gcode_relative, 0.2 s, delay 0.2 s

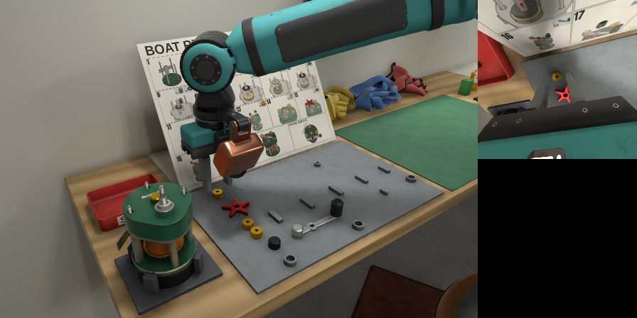R 791 128 37, 0 0 -100, -66 -76 0, 33. Camera 579 667 409, 26 -83 -49, -96 -29 -2

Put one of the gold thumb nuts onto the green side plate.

G91 G1 X0.4 Y-0.2 Z-3.5 A0.0 B0.0 C0.0 S27.9
